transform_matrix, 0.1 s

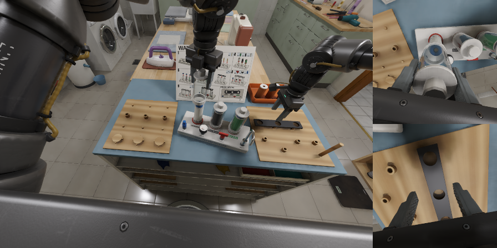R 581 -390 983, 0 0 -100, 100 0 0, 62. L 559 -13 1151, 0 0 -100, -51 -86 0, 56. Camera 124 5 1466, 59 5 -80, 9 -100 0
right matrix: -0.002 1.000 0.002 0.581 1.000 0.002 -0.001 -0.390 -0.001 0.002 -1.000 0.983; gripper: 0.062
left matrix: 0.863 -0.506 -0.001 0.559 -0.506 -0.863 0.000 -0.013 -0.001 0.000 -1.000 1.151; gripper: 0.056

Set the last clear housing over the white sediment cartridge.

right matrix: -0.002 1.000 0.002 0.581 1.000 0.002 -0.001 -0.389 -0.001 0.002 -1.000 0.983
left matrix: 0.866 -0.500 -0.001 0.559 -0.500 -0.866 0.001 -0.015 -0.001 -0.001 -1.000 1.147; gripper: 0.046
